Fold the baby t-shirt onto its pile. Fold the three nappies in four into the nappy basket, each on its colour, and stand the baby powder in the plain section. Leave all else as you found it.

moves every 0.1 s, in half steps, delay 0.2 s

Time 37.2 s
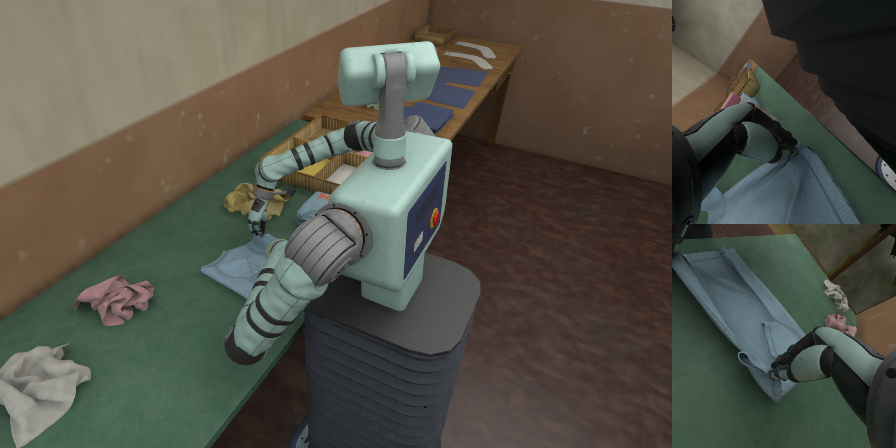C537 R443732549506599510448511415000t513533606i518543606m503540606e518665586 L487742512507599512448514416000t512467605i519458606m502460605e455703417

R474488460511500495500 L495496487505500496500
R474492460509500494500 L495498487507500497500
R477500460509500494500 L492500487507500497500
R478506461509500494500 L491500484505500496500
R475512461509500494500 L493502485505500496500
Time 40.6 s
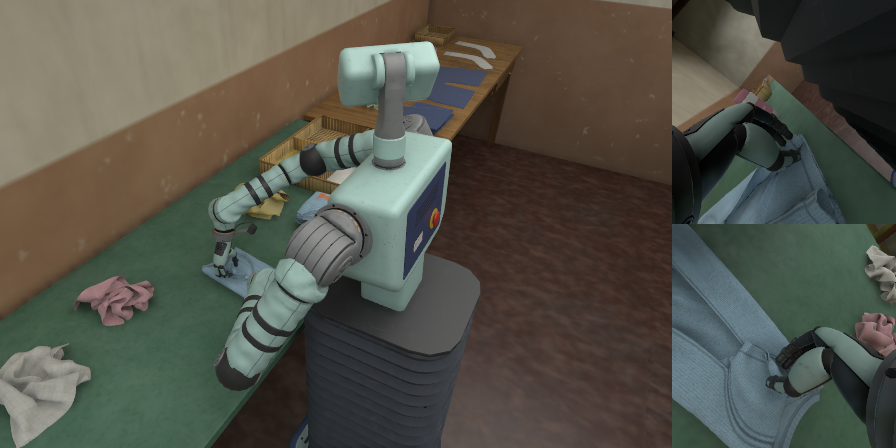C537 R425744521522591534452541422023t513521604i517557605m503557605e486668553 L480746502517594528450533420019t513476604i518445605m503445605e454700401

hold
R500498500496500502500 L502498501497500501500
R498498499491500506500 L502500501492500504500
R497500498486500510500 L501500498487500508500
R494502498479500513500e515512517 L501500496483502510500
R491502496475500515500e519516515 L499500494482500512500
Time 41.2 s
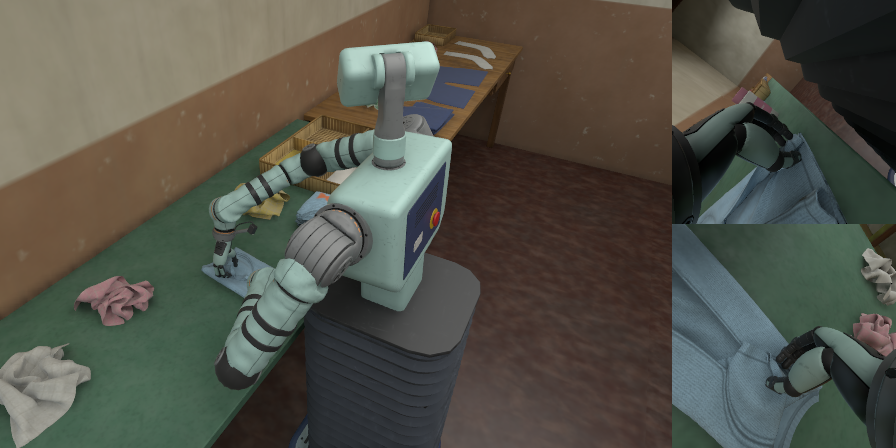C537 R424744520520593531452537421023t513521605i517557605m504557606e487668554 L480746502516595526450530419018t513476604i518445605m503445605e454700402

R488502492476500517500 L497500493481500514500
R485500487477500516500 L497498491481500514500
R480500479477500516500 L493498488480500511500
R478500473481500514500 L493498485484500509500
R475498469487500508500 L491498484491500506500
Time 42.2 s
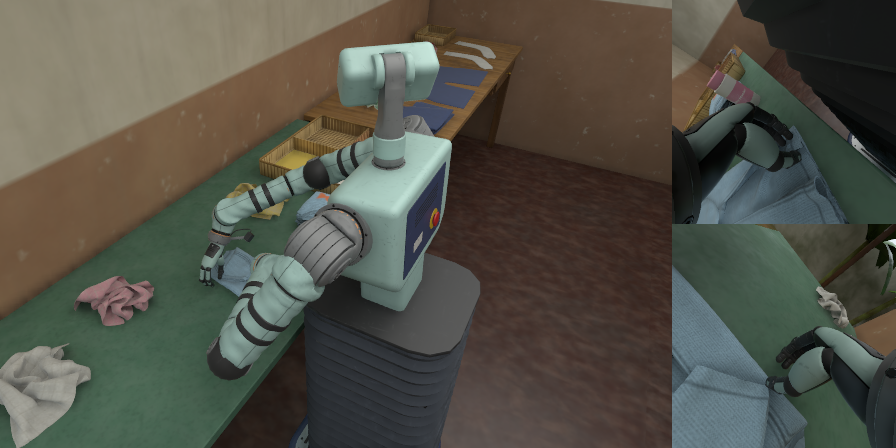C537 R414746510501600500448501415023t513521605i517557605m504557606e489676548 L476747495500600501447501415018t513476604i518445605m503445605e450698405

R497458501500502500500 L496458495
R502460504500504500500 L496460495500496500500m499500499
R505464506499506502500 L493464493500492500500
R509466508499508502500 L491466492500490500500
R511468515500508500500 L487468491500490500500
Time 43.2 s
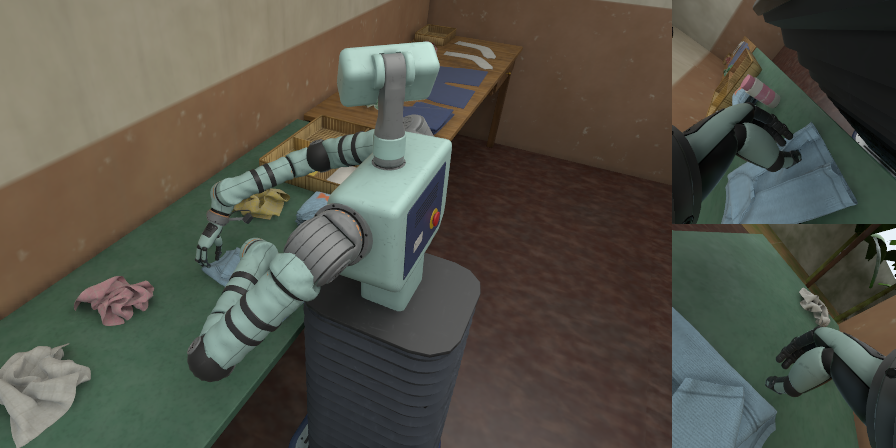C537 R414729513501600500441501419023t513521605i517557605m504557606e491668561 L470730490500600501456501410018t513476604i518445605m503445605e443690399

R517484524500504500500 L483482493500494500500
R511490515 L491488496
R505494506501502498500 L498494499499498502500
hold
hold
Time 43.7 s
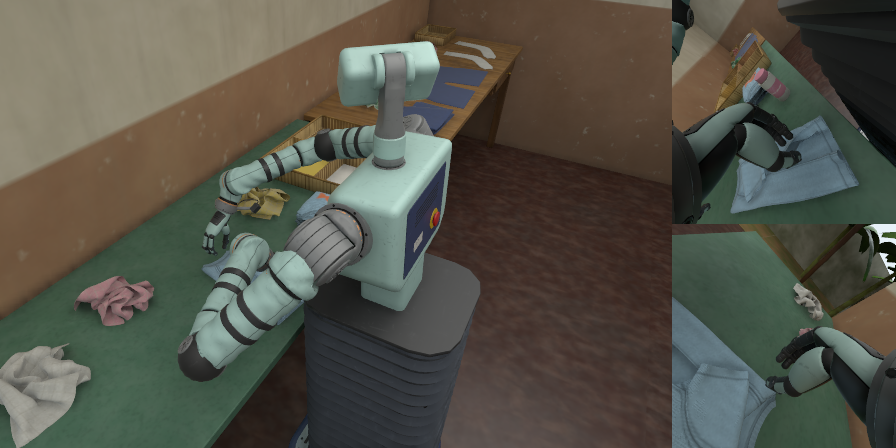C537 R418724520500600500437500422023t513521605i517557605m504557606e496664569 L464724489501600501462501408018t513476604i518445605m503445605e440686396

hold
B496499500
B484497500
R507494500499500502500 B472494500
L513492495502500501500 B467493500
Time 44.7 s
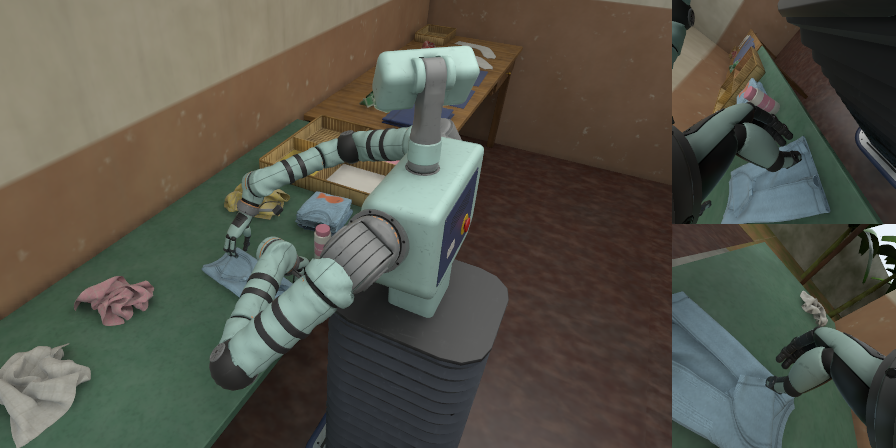C537 R434723516499600501436500423023t513521605i517557605m504557606e509664566 L480723484499600501463501407018t513476604i518445605m503445605e453686392

hold
hold
hold
hold
hold
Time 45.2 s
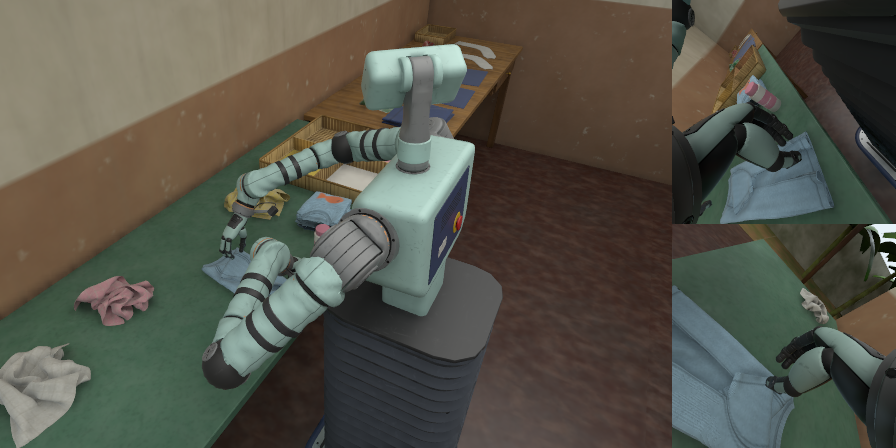C537 R431724517501600500436501423023t513521605i517557605m504557606e509664566 L477724485500600501463501407018t513476604i518445605m503445605e453686392

hold
R513494499500506500500t500497500i500503501m500503500 L492496494500496500500t500503500i500497500m500497500
R529486500499514502500 L486494488502490501500t500505500i500495500m500495500
R543484501499522502500i500502500 L481492485502486501500
R552486499500528500500t500499500 L475492483500484500500
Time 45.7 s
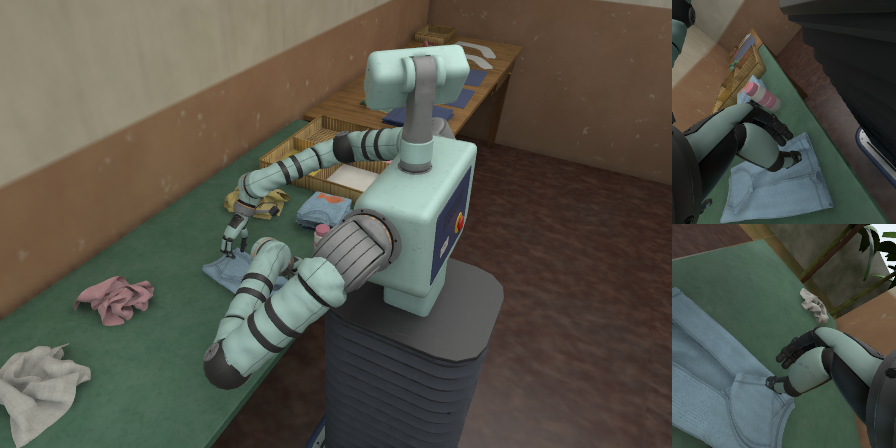C537 R432724517501600500435501424023t513521605i517557605m504557606e510664567 L476724484500600501464501407019t513477604i518445605m503445605e453686391

R551486496500530500500 L470494484501482498500
R548488494497530501500 L470494484503480499500
R547488491497530501500 L473494486502480501500
R548488489499528502500 L479494488502482501500
R550490491499528502500 L483494489502482501500
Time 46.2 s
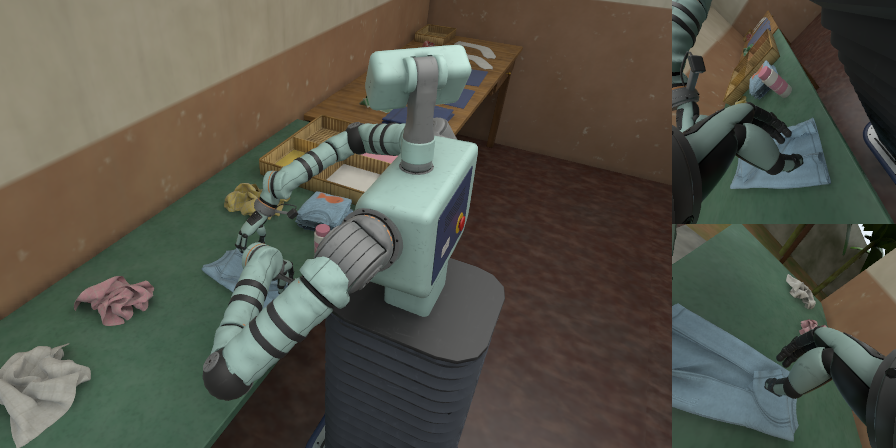C537 R444721516499600499418499443028t513519605i517559605m504560606e519662576 L469723480501600503479503402028t513481604i518440605m503440605e455683384

R548492489497530501500 L487494491502482501500
R545494487497530501500 L492494494500480500500
R543496486500530500500 L495496497500480500500
R545496484502530501500 L497496501503478499500
R546496483501530503500 L500494500504476501500
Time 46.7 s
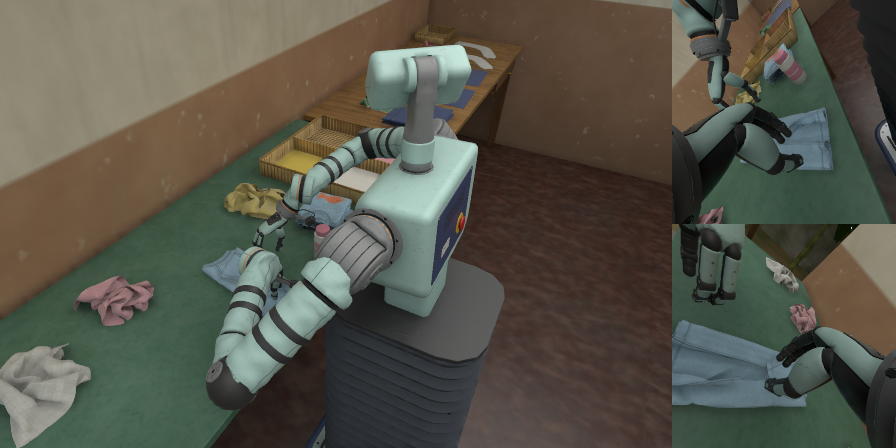C537 R457719514497600498405497468028t513519605i517559605m504560606e528668579 L464722477500600504497504400028t513481604i518440605m503440605e457683379

R544498479501530503500 L502494501503476502500
R541502475501528503500 L502496501503476502500
R539504471501528503500 L502496501503476502500
R538504470501530503500e504550459 L503496502502476501500
R539506468501530503500e506554453 L504496505502476501500
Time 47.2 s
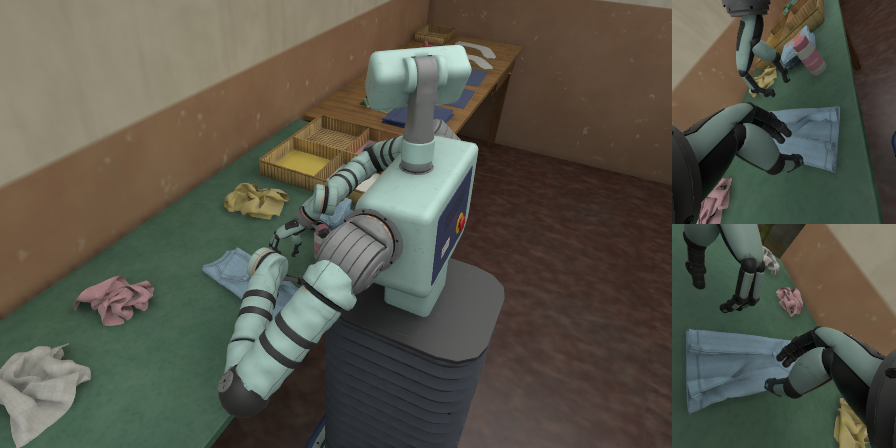C537 R469719509495600499400495496028t513519605i517559605m504560606e532679574 L463721478499600506519506402028t513481604i518440605m503440605e463688379

R537506467501528503500 L503494507503476502500
R528504473502522501500 L504496505503480502500
R520502482502516501500 L505496503502488501500
R511500491 L503496502500494500500
R505498496500502500500
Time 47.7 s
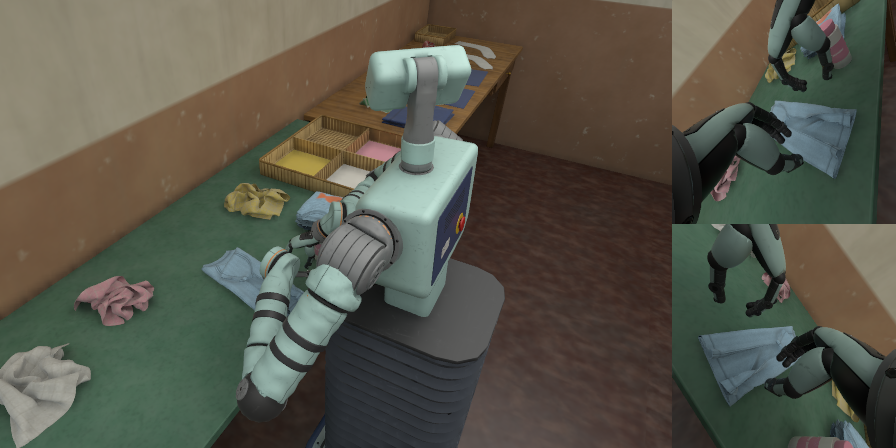C537 R478720501492600501403492522028t513519605i517559605m504560606e535693561 L463720479496600508540509409028t513481604i518440605m503440605e469695381

L502498501
hold
hold
hold
R503498499
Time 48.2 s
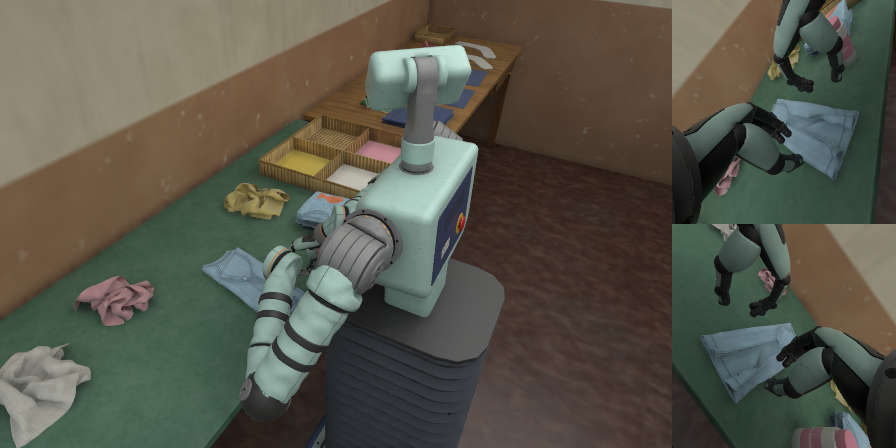C537 R479721500492600501404492525028t513519605i517559605m504560606e536696558 L463720479496600508542509410028t513481604i518440605m503440605e470696382

L504498498
hold
R503498499
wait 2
R501502498e520522485 L502502501e506510502
R501516498e561572447 L502516501e511528502
R503534499e586608413 L501534498500500500500e511544502
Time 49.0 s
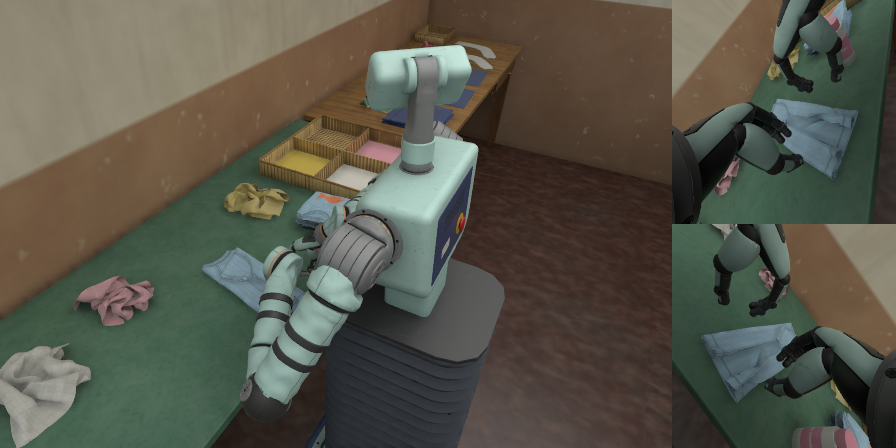C537 R479721499492600501404492525028t513519605i517559605m504560606e536696558 L463720479496600508542509410028t513481604i518440605m503440605e470696382

R504546501500500500500e589612398 L503544499e511554502
R502550501e582596391 L502548501e511556502
R500544500e571578389 L500544500e511554502
R502532501e559562385 L501532498e507552505
R503516499e547542382 L503514499e504544508
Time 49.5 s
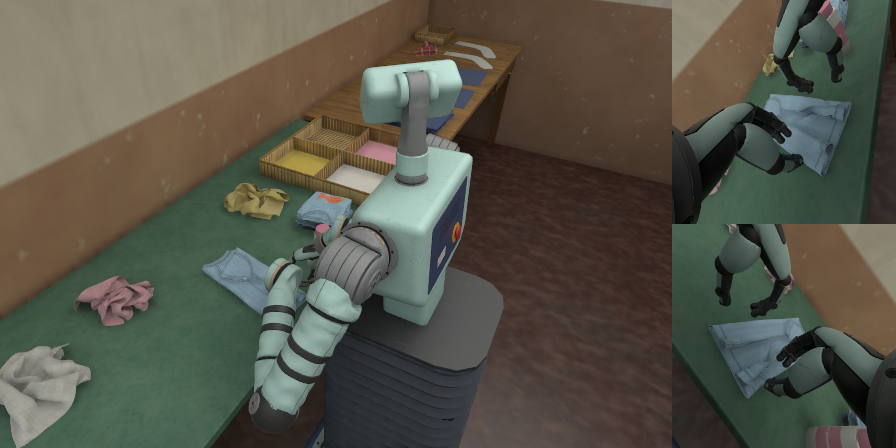C537 R479731499493600500403493525028t513519605i517559605m504560606e556720537 L463731479496600508542509410028t513481604i518440605m503440605e474708383

R503500499e531516412 Le503524507
R502494501e515500464
Re506496495 L502496501
R503500502502500501500
hold
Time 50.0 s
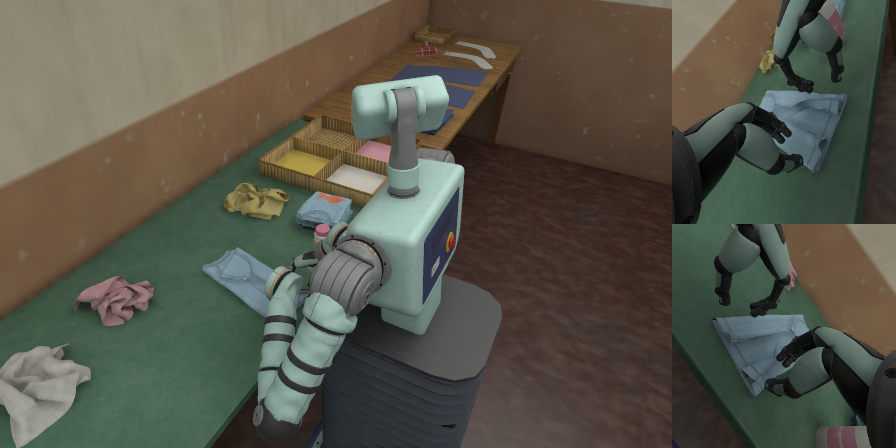C537 R479736499493600501403493525028t513519605i517559605m504560606e567729513 L463735479496600508542509410028t513481604i518440605m503440605e475716384

Re491504528
R501496498e468504575
Re451498607
Re441486615
R502498501e433476609
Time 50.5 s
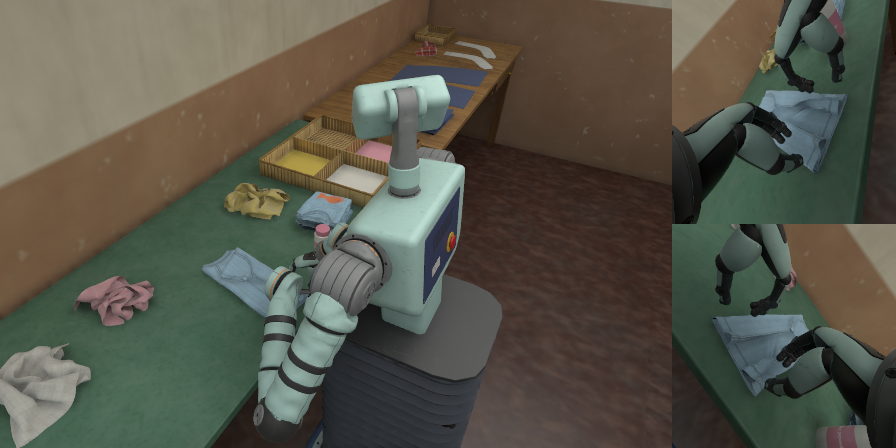C537 R479736499492600502403492525028t513519605i517559605m504560606e564730521 L463735479496600508542509410028t513481604i518440605m503440605e475716384

Re427464603
Re420454596
Re416442588
Re410432579
Re410424567
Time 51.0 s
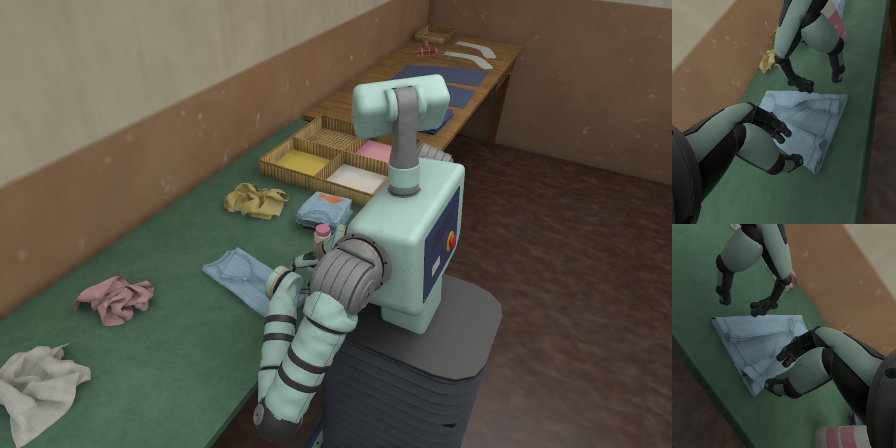C537 R479736499491600502404491525028t513519605i517559605m504560606e545722549 L463735479496600508542509410028t513481604i518440605m503440605e475716384

R502498501e440444539
Re475476515
hold
hold
hold
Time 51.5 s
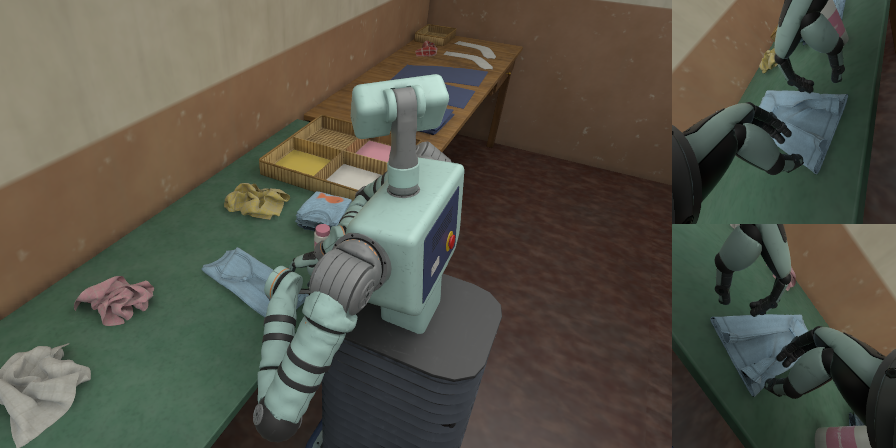C537 R479736500492600502404492525028t513519605i517559605m504560606e528708563 L463735479496600508542509410028t513481604i518440605m503440605e475716384

R500506500 L503506499
R500514500 L503514499
R500520500 L503522499
R500524500 L504528501
R500528500 L506530502
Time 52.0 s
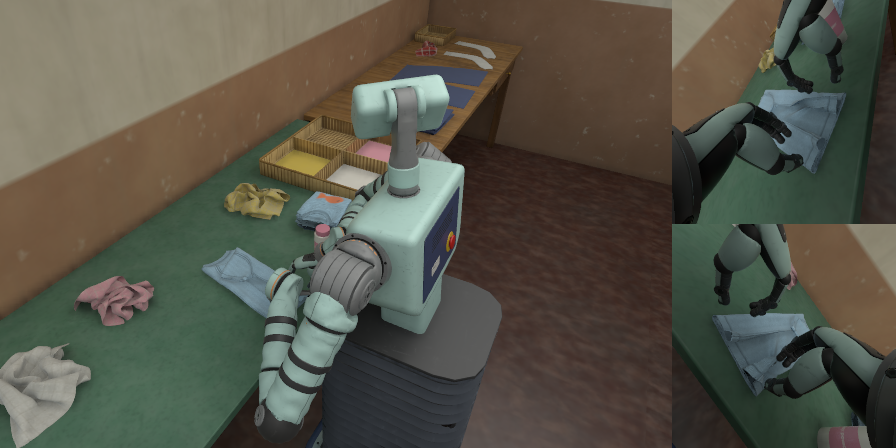C537 R479738500492600501403492525028t513519605i517559605m504560606e528708563 L463737479496600508542509410028t513481604i518440605m503440605e476716383

R501528498e496496502 L506530502
R501522498e496496502 L502522501
R501512498e498498499 L500514500
R503504499e498498499 L503508499
hold
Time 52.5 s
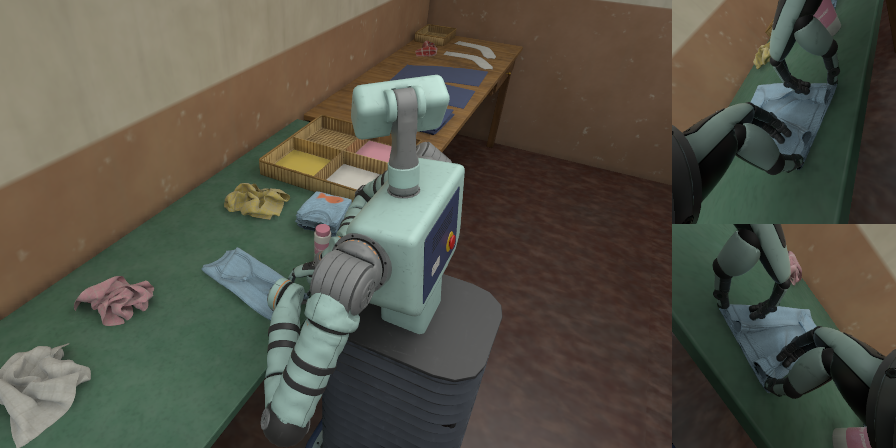C537 R479745499492600502403492525028t513519605i517559605m504560606e528707564 L464745480496600508542509410028t513481604i518440605m503440605e479717382

hold
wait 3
L500496500
hold
hold
hold
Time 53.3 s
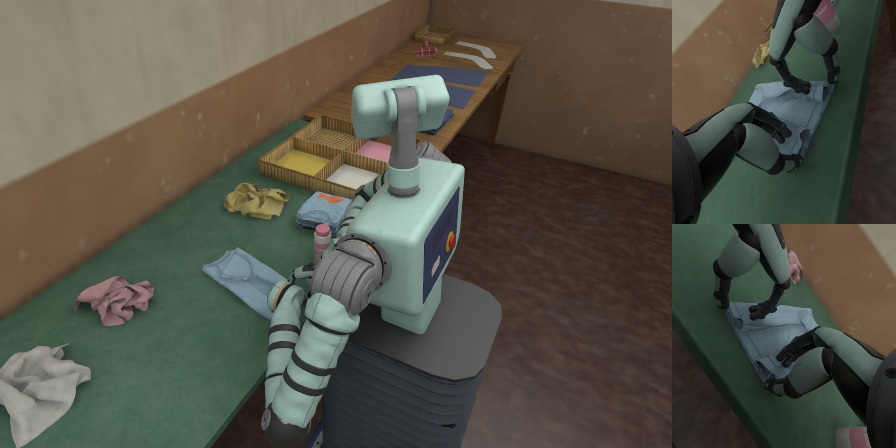C537 R479746499492600501403492525028t513519605i517559605m504560606e528707564 L464746480496600508542509410028t513481604i518440605m503440605e479717382

R501500498
L501500498
R502502501 L500502500
R502502501 L502502501
R500502500 L502502501
R501502498 L503502499
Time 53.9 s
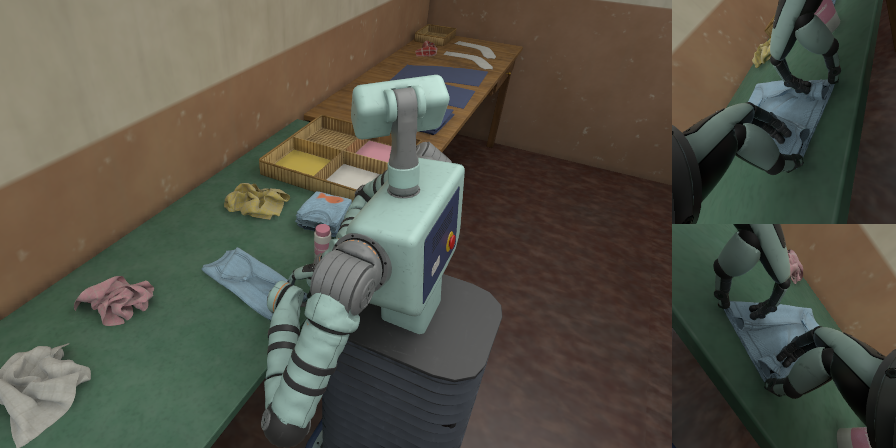C537 R479747499492600501403492525028t513519605i517559605m504560606e528707564 L464747480496600508542509410028t513481604i518440605m503440605e479717382

R503502499 L503502499
R503502499 L502502501
R502502501 L500502500
R500502500 L501502498
L503502499
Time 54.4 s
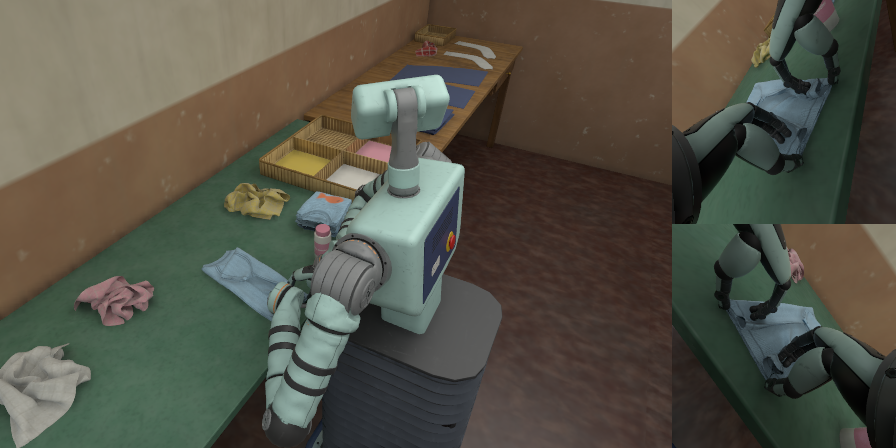C537 R479748499492600501403492525028t513519605i517559605m504560606e528707564 L464748480496600508542509410028t513481604i518440605m503440605e479717382

Ri500501500
hold
Rm499500500 L500500500m501500501
Ri501501501
Rt500505500i500496501m500494500 Lt500495500i500505500m500504500
R503500499i500496500 Lm500505500
R503502499t500505500i500494500m500494500 Li500505500m500505500
Rt500505500i500493500m500494500 L503502499t500496500i500506500m500505500
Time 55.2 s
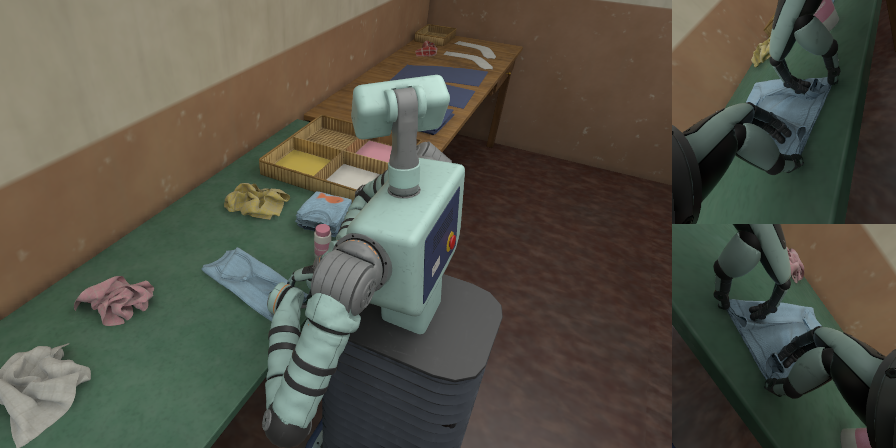C537 R478748499492600501403492525027t513519605i518559606m503559606e528707564 L464748480496600508542509410027t513481604i518441605m504441605e479717382

Rt500504500i500494500m500494500 Lt500497500i500506500m500505500
Rt500505500i500492499m500494499 L501502498499500502500t500497500i500506500m500505500
Rt500505500i500496499m500493499 Lt500496500i500507499m500505500
Rt500505500m500494499 L501502498t500496500i500507499m500505500
Rt499506500m500494500 Lt500496500i500507499m500505500
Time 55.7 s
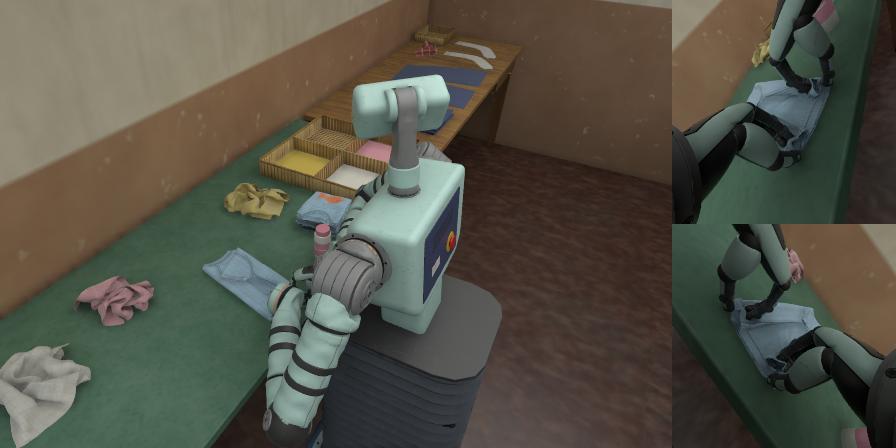C537 R478748499492600501404491525013t513526605i518554606m503550606e528707564 L464748480496600509542510410015t513475604i518448606m503448605e479717382

Rt499506500m500494500 Lt500495500i500506500m500505500
Rt499507499m500494499 Lt499495500i500506500m500506500
R503502499t500508499m500498499 L501502498t499494500i500507499m500506500
Rt500508499 Lt499494500i500508498m500501499
Rt500506498i500496499m501496498 Lt500493499
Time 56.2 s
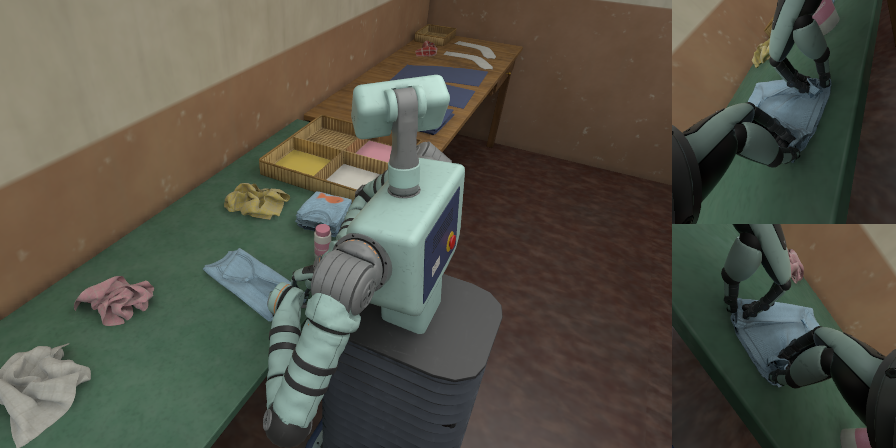C537 R478748499492600501404492525005t513531606i518553606m503545607e528707564 L464748480495600509542510410005t513471605i518454606m503453606e479717382

Rt500510496i500493498m501493497 L501502498t500494498m500504498
R500500500t501512495i500491497m501492497 Lt500490496i498507497m500507498
Lt501487495i498509496m501508498
R503502499i499492498
hold
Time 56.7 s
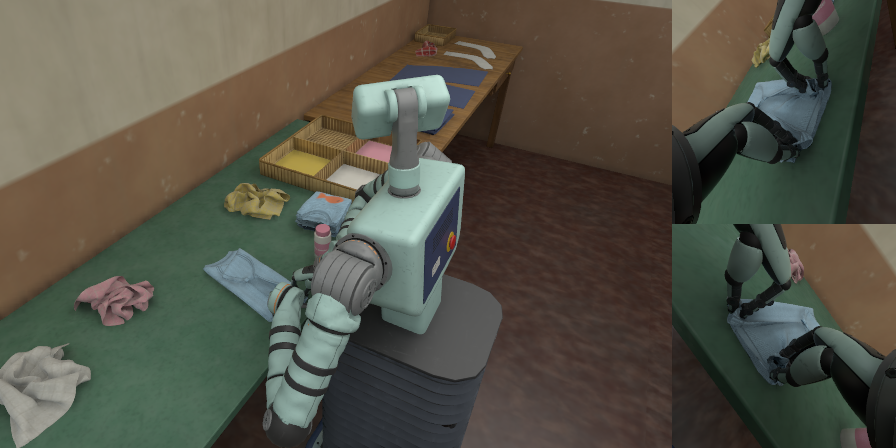C537 R478748499492600501403492525003t513533605i518552605m504545606e528707564 L464748480496600508542509410001t513470605i519458606m503455605e479717382

Lt501487496
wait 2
R503496499t501520492i499488495m500490495 L503498499t501480492i498514494m500507496
R502490501t503529486i499482492m500487493 L502492501t503471486i497520490m500510494
R502484501501502498500t503531484i499481491m501486493 L500484500t503469484i497522489m500511494
R501480503 L500478500t504469484
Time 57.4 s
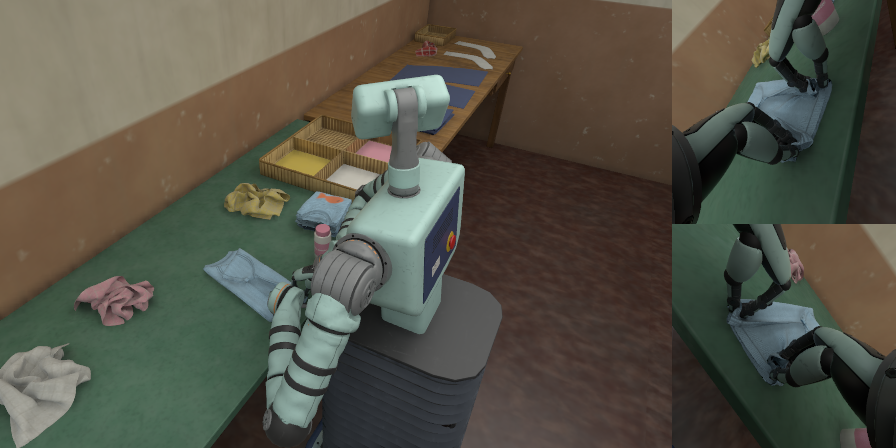C537 R478748499492600501403492525002t513533605i517550605m504544606e528707564 L464748480495600508542509410000t513468605i518457606m504457606e479718382

R499476502 L502476501498500499500
R499476502i497483492 L501476503
R499478502501500498500e493492503 L498478503
R501478503e493492503 L498478503
R502482501e496498502 L499482502498500499500
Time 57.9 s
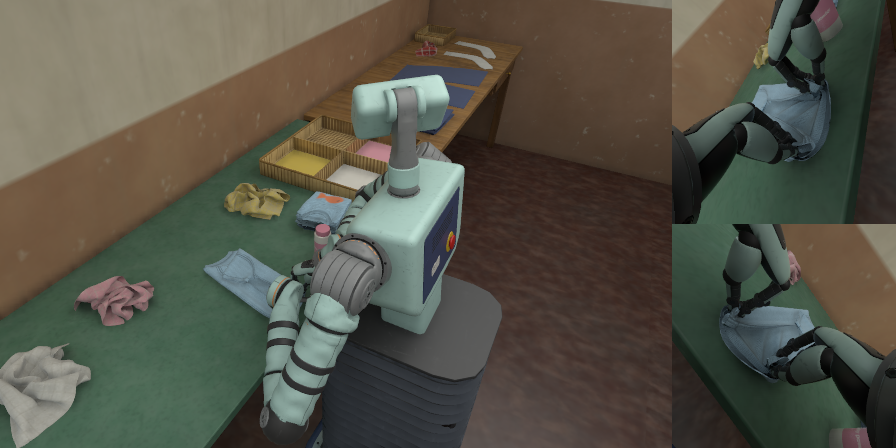C537 R478743500493600502404493526000t514536604i521548605m502541606e528708563 L463743480496600507542508410000t513468605i518459605m505460604e478718383

R500488500498500499500e499500502 L502488501
R500492500 L502492501
hold
hold
hold
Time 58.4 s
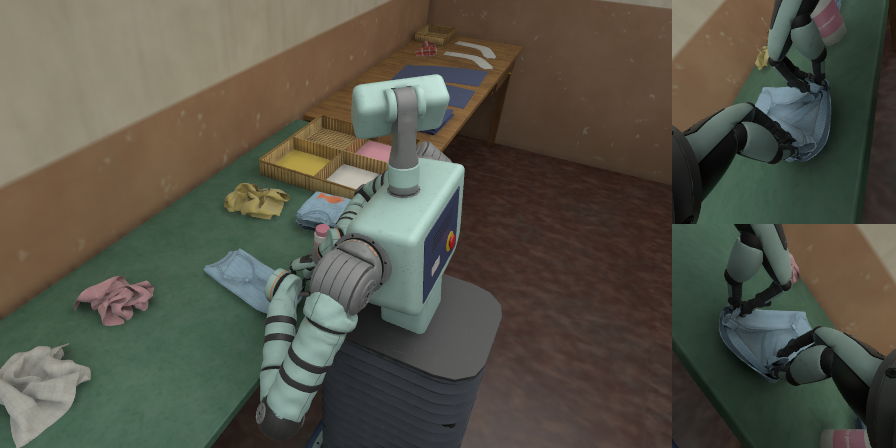C537 R478739500494600501403494525000t514536604i520548605m502541606e527707563 L463740481497600506542507410000t513468605i518459605m505460604e476717385

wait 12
R502494501 L500494500
R499486504 L495484504
R497476508499500497500 L490474508498500499500
R491464513 L485464511497500498500
R484458516499498494500 L480456515494500498500
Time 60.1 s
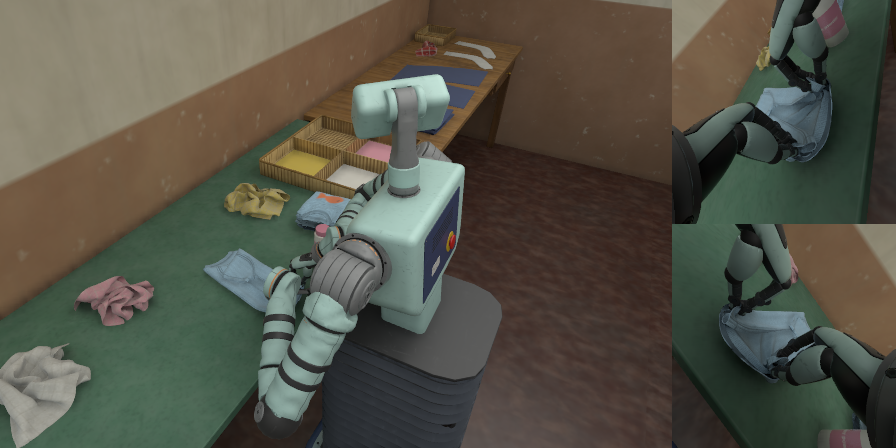C537 R477738501495600501403494526000t514536604i520548605m502541606e527707564 L462738481497600506542507410000t513468605i518459605m505460604e475717386

R482456519499498494500e481478514 L476454520494500498500
R483458522498500496500e482474516 L475458522497500498500
R480464523499500494500 L474462524497500498500
R477468523499500494500 L471466524494500498500
R473470525 L470468526494500498500
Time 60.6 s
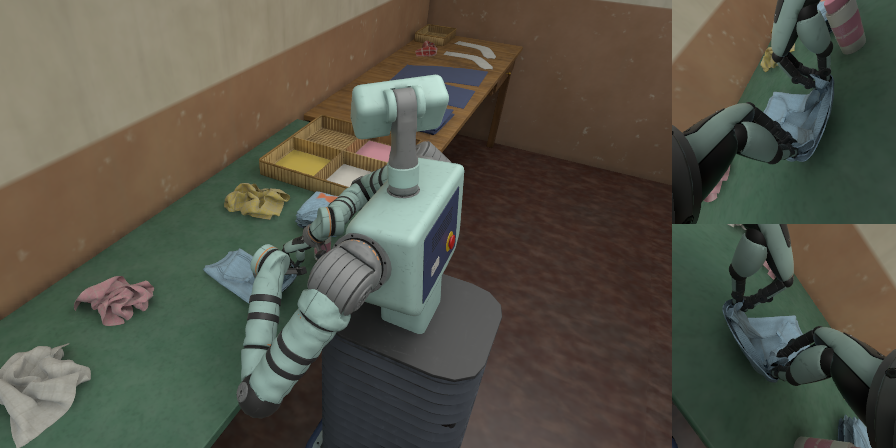C537 R473727506499600500403499525000t514536604i520548605m502541606e524702567 L455727486499600502542502409000t513468605i518459605m505460604e465716396

R469472527499500497500 L468468529496500499500
R466474528499500494500 L467470531497500498500
R464472528499500494500 L465474530497500498500
R462476530499500494500 L464476531496500499500
R463480533 L463480533496500499500
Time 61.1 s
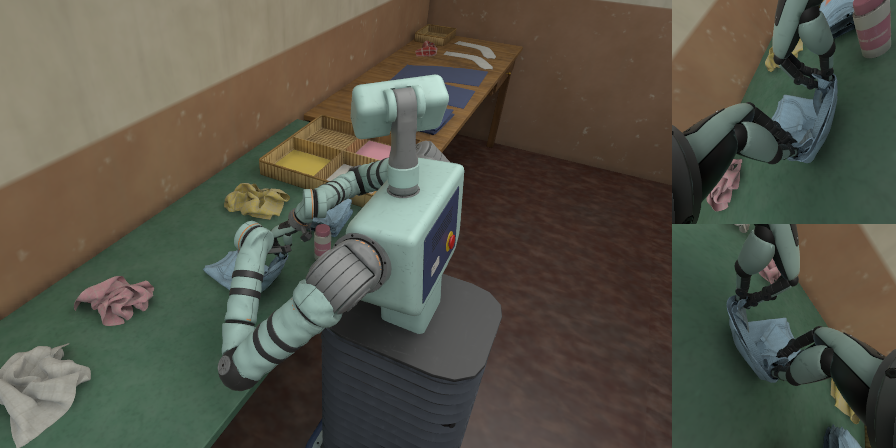C537 R464720513504600499403505525000t514536604i520548605m502541606e520695571 L446720494502600497542497409000t513468605i518459605m505460604e453710407

R463486533499500497500 L464486531496500499500
R464492531498500496500 L465492530496500499500
R464496531498500496500 L464498531497500498500
R463502533499500494500 L464504531497500498500e497490537
R463508533499500494500 L464510531496500499500e498492538
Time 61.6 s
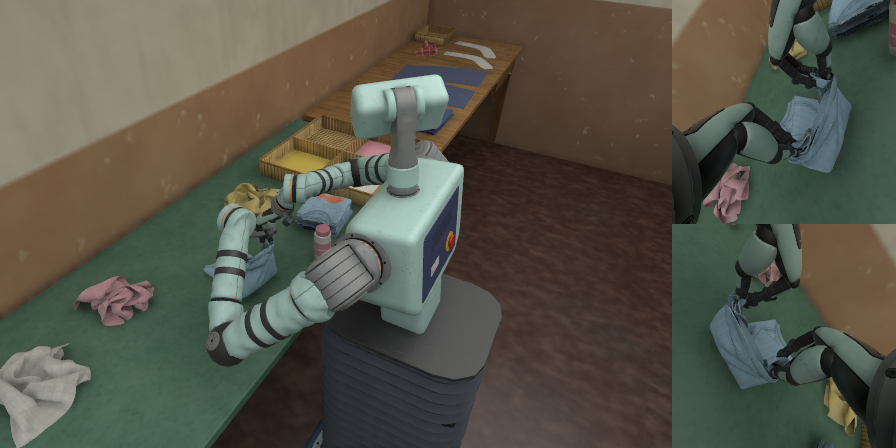C537 R453717522509600497404510525000t514536604i520548605m502541606e518689573 L435717503503600492542491410000t513468605i518459605m505460604e446703417

R464514531499500497500 L464514531496500499500e497490537
R464518531499500497500 L464518531496500499500e497490537
R465520530499500494500 L467518531496500499500
R468520526 L469520527496500499500
R470520526499500497500 L469522527496500499500
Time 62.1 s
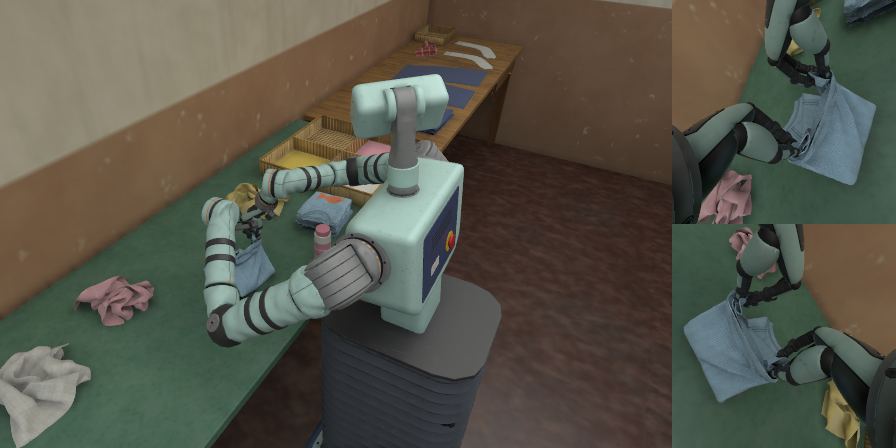C537 R442721531515599496404515525000t514536604i520548605m502541606e516688573 L425721511506599487541486410000t513468605i518459605m505460604e445700427

R470524526498500496500 L470526526496498499500
R471528524498500496500 L473528522
R474530524499500497500 L474532521498500499500
R475530522501500496500 L474536521496500499500
R476534520 L475538522496500499500
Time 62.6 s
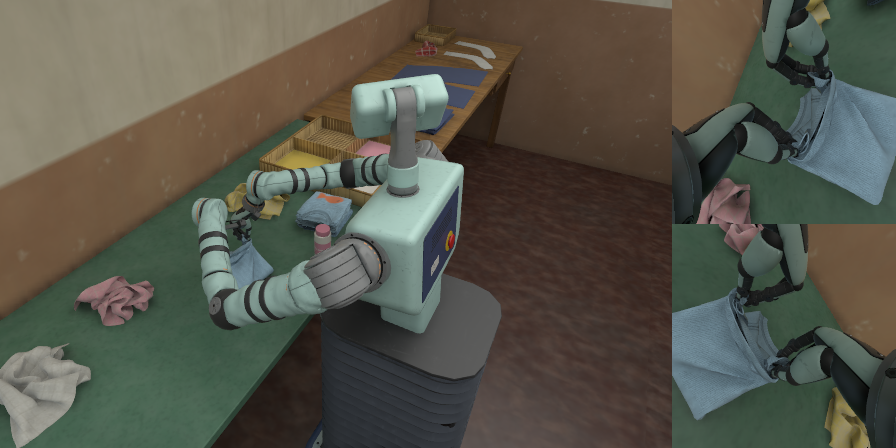C537 R434729539520598494405520524000t514536604i520548605m502541606e514689570 L416729519508598483542481411000t513468605i518460605m505460604e445697436

R480536518499500497500 L479540520
R485530514499500497500 L485532514497500501500
R490520510 L491520506
R497510505500500500500 L496508502
hold
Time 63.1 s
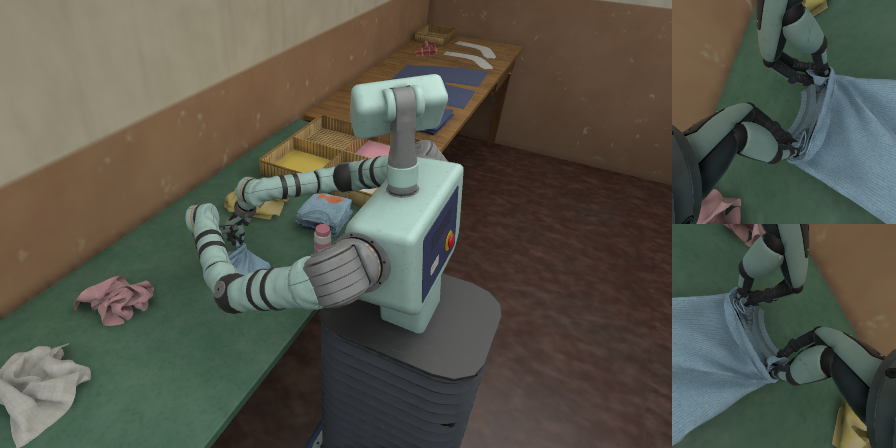C537 R428738544523597494406524524000t514536604i520548604m502541606e510690566 L410739524510597479541476412000t513468605i518460605m505460604e446693445

hold
hold
hold
hold
R500502500498500496500 L497502501497500498500
R497508501498500492500 L493508503493500495500
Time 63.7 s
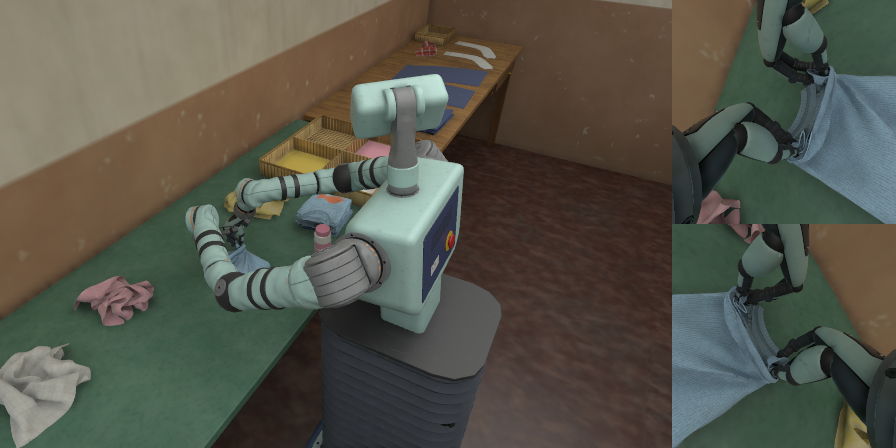C537 R427740544523597494406524524000t514536604i520548604m502541606e510690565 L410740524510597479541477412000t513468605i518460605m505460604e446693446

R496512502498502492500 L491508506491500496500
R496510502497500493500 L492508504491500496500
R499504502498500496500
hold
R502496497
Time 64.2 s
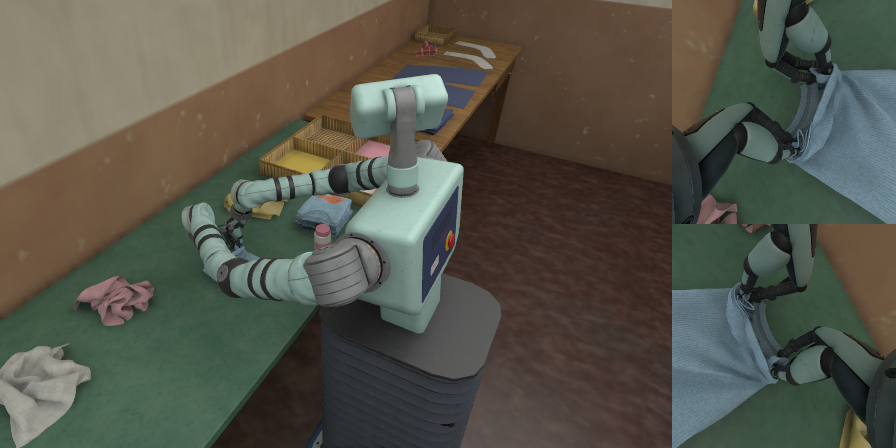C537 R426743545530595491408531524000t514536604i520548604m502541606e507689563 L408743525514595473540469414000t513468605i518460605m505460604e447689452

hold
hold
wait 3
L503496495
hold
hold
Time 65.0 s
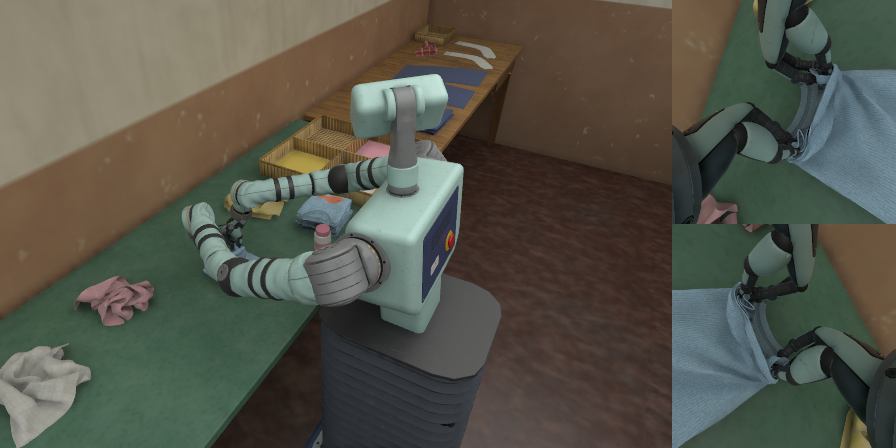C537 R426743545530595491408531524000t514536604i520548604m502541606e507689562 L408743525513595473540470414000t513468605i518460605m505460604e447688453

L503496499
hold
hold
Rt502524487i497486494m502492495 Lt503473487i498516492m499505497
Rt501510495i498494498m501501498 Lt502487494i499502498m499497499
Rt499494499i498503500m501511500 Lt501502499i500491500m499489501
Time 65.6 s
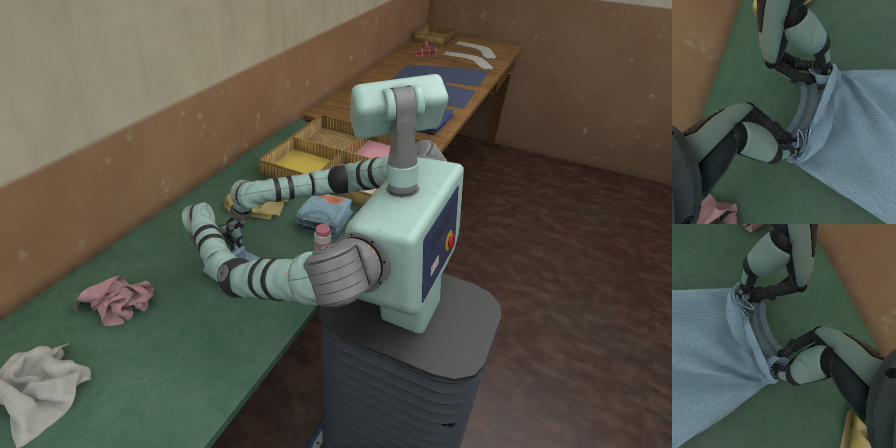C537 R426743545530595491408531524000t514536604i520548604m502541606e507689562 L408743525513595473540470414000t513468605i518460605m505460604e447689452

Rt499489500i498505500m500513500 Lt501507500i500488500m500488501
Rt498487500i498505500m500512500 Lt501510501i500488500m499487502
Rt499490501i499504501m500509500 Lt500508501m500493501
Rt500496501i499503501 Lt500504500i500497500m500497500
Rt500500501m500501500 Lt500501500
